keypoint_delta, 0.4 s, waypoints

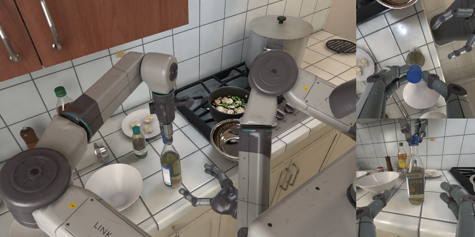R 25 692 499, -70 12 70, 71 0 71, 97, tips 0 -57 146, 12 56 147, -12 56 147. L -59 578 581, 0 100 0, 16 0 -99, 21, tips 0 19 144, 12 -18 146, -12 -20 146. Camera 1724, -3 66 75, 100 5 0

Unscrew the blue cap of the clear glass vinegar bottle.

R479506521507501506493501492t500506500i500496500m500496500 L500499500498499515503499486t500473486i500522491m500524490
